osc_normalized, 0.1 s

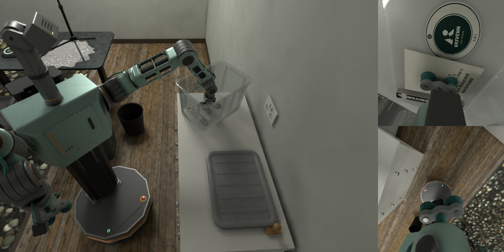R 450 -199 1250, 0 0 -100, 0 -100 0, 40. L 281 710 864, 0 0 -100, 99 -14 0, 0. Camera 841 -117 1853, -43 50 -76, 74 67 2

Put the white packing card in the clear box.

[0.000, 0.000, 0.000, 0.000, 0.000, 0.000, -1.00, -0.006, -0.001, -0.032, 0.000, 0.000, 0.000, 1.00]
